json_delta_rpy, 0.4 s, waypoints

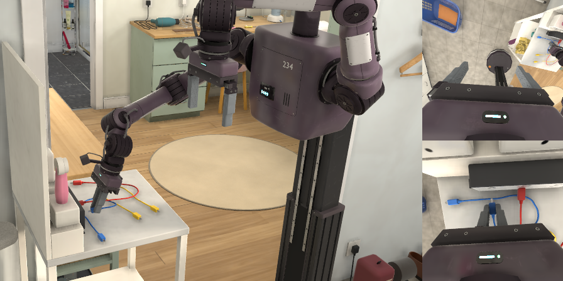R 534 -312 45, 34 -4 -94, -11 -99 0, 14. L 519 178 528, 0 0 -100, 0 -100 0, 110. Base. Camera 1255 1079 968, -58 -71 -40, -79 61 7

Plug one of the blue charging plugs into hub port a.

{"right": {"position": {"x": 6.5, "y": -2.1, "z": -5.8}, "rotation": {"roll": 0.2, "pitch": 0.1, "yaw": -2.1}, "grip": 0.00}, "left": {"position": {"x": -0.4, "y": -0.1, "z": 0.2}, "rotation": {"roll": -0.1, "pitch": -0.1, "yaw": 0.0}}, "base": {"forward": 0.2, "left": -0.1, "turn_left": 0.0}}
